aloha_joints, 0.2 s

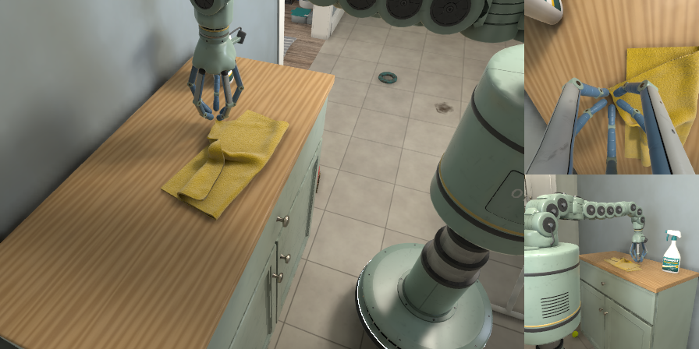R joints 67 31 11 -4 2 31 -111, 106 -678 951, 1 -12 -99, 93 38 -4, 21, tips 0 -18 190, 15 -5 189, 9 13 189, -9 13 189, -14 -5 190. Torso joints 233. Camera 703 -298 1484, -62 -27 -74, -38 93 -3
[1.174, 0.546, 0.195, -0.062, 0.033, 0.546, -1.945, 0.11, 0.000, -0.018, 0.190, 0.015, -0.005, 0.189, 0.009, 0.013, 0.189, -0.009, 0.013, 0.189, -0.014, -0.005, 0.190, 0.233]

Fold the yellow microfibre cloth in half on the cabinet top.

[1.258, 0.576, 0.141, -0.097, 0.046, 0.572, -1.896, 0.12, 0.000, -0.020, 0.192, 0.019, -0.006, 0.191, 0.011, 0.016, 0.191, -0.012, 0.017, 0.191, -0.019, -0.007, 0.192, 0.233]
